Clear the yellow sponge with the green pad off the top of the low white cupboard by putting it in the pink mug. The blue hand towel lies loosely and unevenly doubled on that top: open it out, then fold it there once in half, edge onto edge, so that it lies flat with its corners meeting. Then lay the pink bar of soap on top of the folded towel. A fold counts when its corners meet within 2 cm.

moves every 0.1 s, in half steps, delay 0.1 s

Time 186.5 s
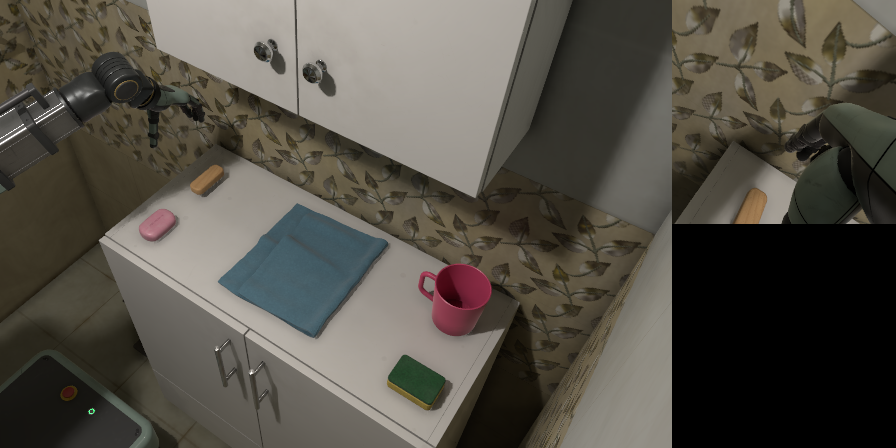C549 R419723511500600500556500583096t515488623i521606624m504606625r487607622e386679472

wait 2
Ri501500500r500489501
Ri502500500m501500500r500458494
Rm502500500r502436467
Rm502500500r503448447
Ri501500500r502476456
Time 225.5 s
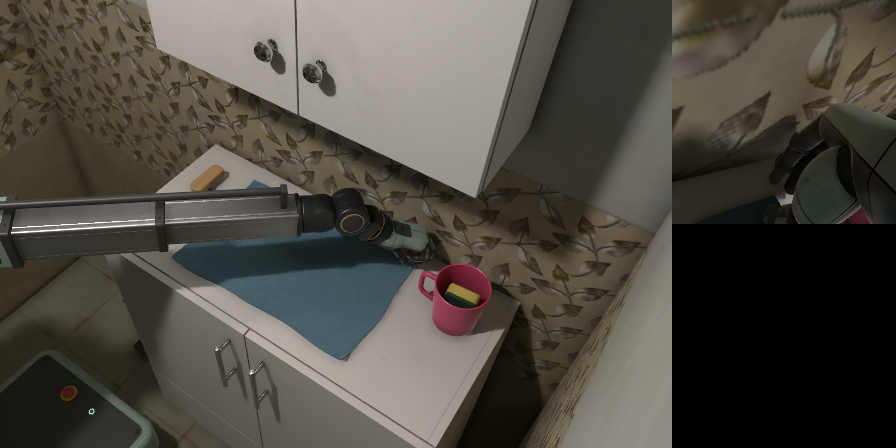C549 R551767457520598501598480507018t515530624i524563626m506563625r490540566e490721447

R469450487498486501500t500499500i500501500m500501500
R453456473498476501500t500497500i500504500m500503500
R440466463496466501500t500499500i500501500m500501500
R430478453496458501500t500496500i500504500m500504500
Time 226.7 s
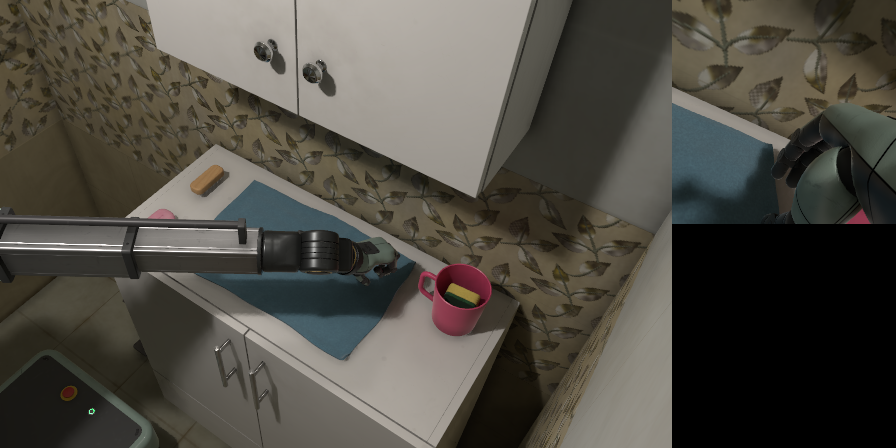C549 R528757437517598507578482561032t515523624i524570626m506570625r490540566e475711415

R472500425497452503500
R472502427496452501500
R472502425494452502500
R472500425494450502500
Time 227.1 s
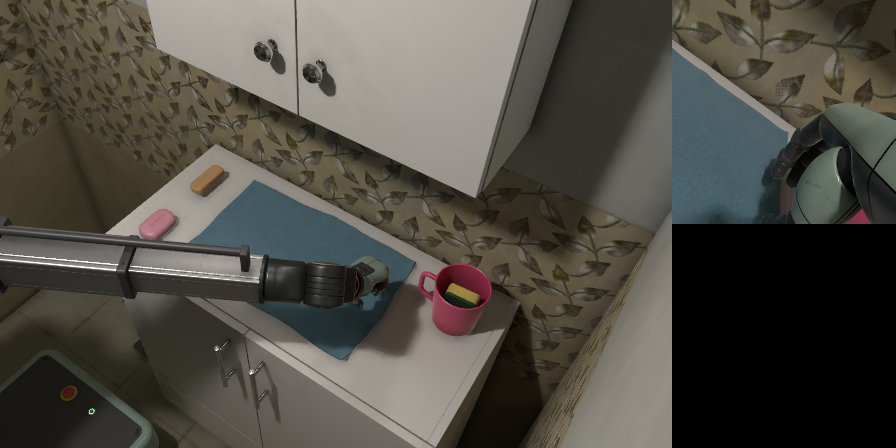C549 R524757425514599508558485580032t515523624i524570626m506570625r490540566e478711399

R472500427495450504500
R474500424495450504500
R472500427495452504500
R473500429494452502500
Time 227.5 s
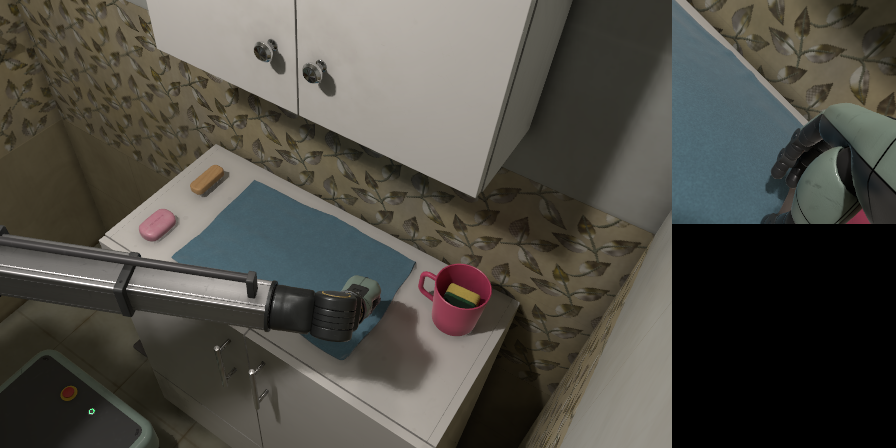C549 R519758413511599509534488593032t515523624i524570626m506570625r490540566e483710386

R474500433494454502500
R480500445494462502500
R485500461497474503500
R491498478499486503500
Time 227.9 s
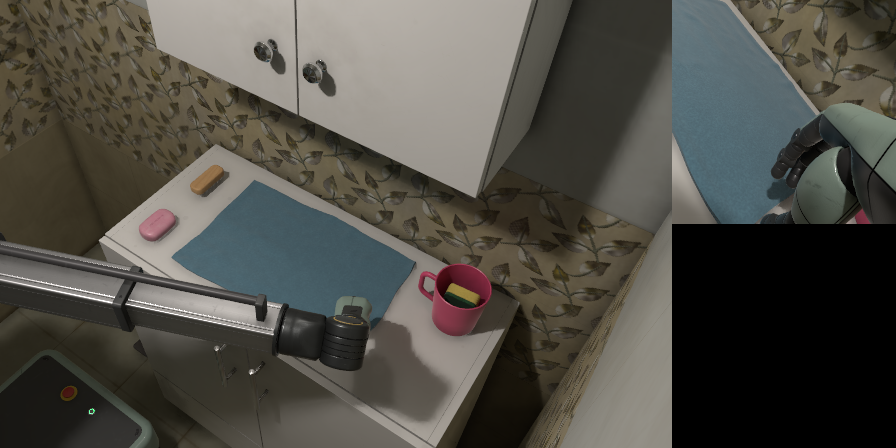C549 R515758402509599509509490599032t515523624i524570626m506570625r490540566e487710375

hold
hold
hold
R501498502498500501500
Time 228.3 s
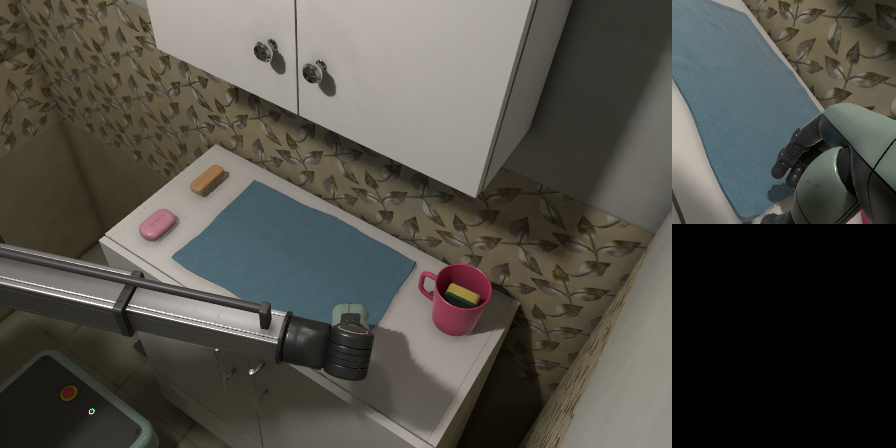C549 R513758399507599509503491600032t515523624i524570626m506570625r490540566e488710372

hold
hold
hold
R498508501
R497520499501498502500
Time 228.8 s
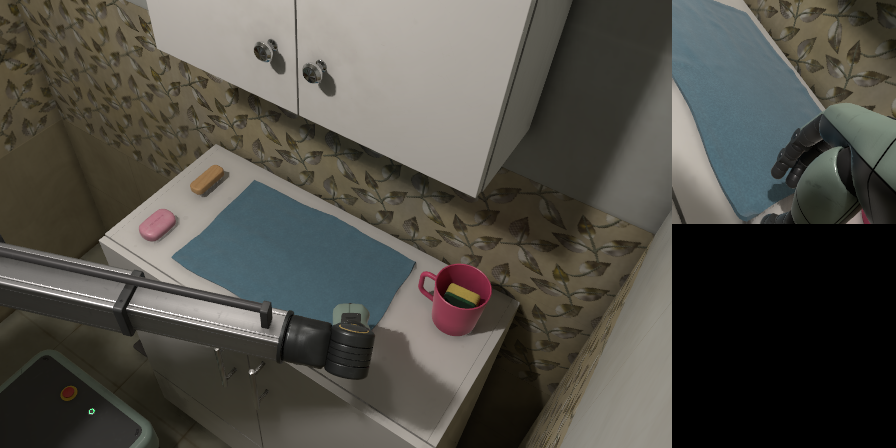C549 R514758399507599508503491600032t515523624i524570626m506570625r490540566e488709373

R497536497501496502500
R497548497499496504500
R497550497499496504500
R496546499
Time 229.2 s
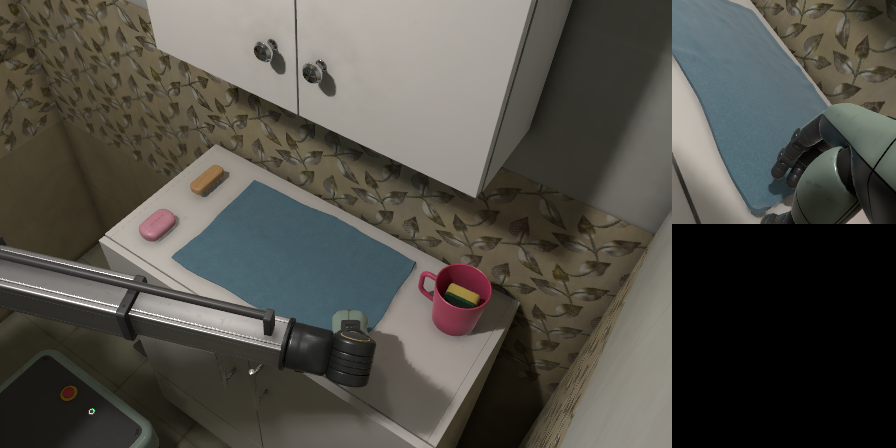C549 R513764398506599509501491600032t515523624i524570626m506570625r490540566e489713372

R498532501
R499522503t500502500i500498500m500498500
R499512504t500504499i500497499
R500506506t501508499i499495499m500496499r500500498
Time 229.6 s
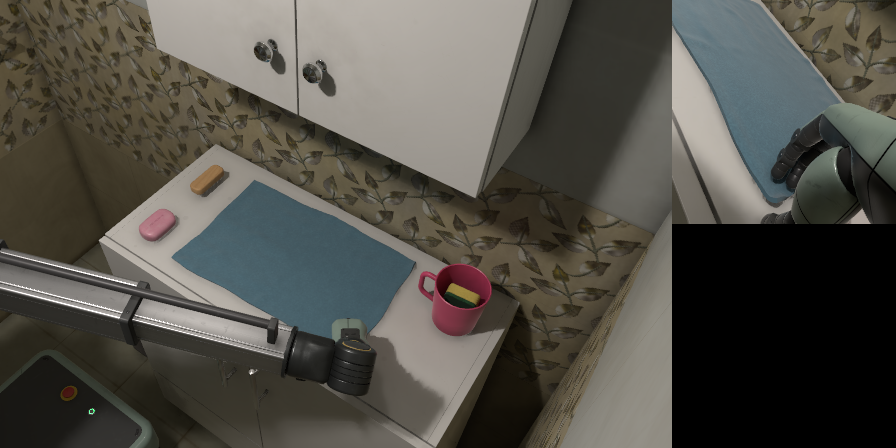C549 R513770398504600509501491600030t515524624i524569626m506569625r490540566e490719372

R499502509t500503500i500497500m500497500r499500500
R499500511t500500501i499500500m500499500r500500501
R499500511t500503499i500498499m500497499r500500499
R499502511t500507498i500496499m500496499r500500497
